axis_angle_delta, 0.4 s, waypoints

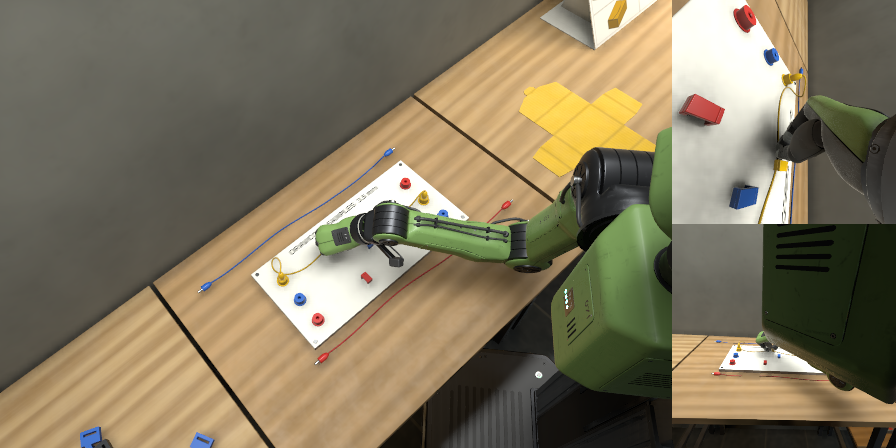R 523 -272 28, 22 -50 -84, 91 41 0, 0, tips 12 38 125, 19 45 124, 6 44 69, -10 41 61. Base. Camera 369 298 1104, 12 -49 -86, -99 -13 -6

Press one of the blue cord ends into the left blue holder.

position: 0.2 -0.2 -0.1; rotation: 0.39 0.66 -0.64 0.1; thumb: 0.3 1.2 -0.4; index: 0.0 -0.5 -0.2; middle: 0.0 0.1 -0.5; ring: 0.0 0.1 -0.4
